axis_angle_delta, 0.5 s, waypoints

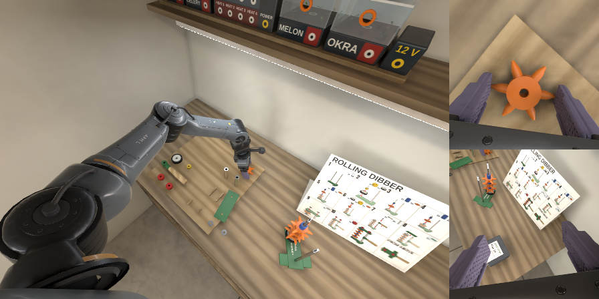R 542 -398 553, 30 66 -69, 94 -10 32, 94. L 561 424 27, 19 -18 -97, -68 -73 0, 81. Base. Camera 200 63 837, 32 52 -79, 85 -53 0

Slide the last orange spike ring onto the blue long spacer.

left position: -0.1 -1.1 3.7; rotation: 0.31 -0.90 0.30 0.1; gripper: 6.8
base: 0.0 0.0 0.0
